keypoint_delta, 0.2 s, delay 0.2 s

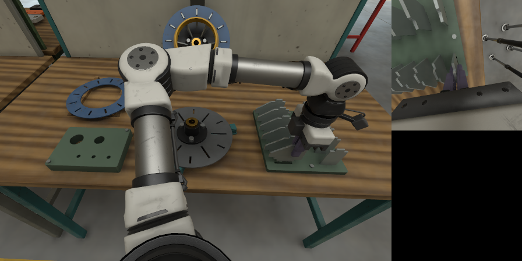R 273 426 319, 0 100 0, -5 0 -100, 5. Base. Camera 501, 0 73 68, 100 0 0

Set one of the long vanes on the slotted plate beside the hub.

R496443503499500496499500505
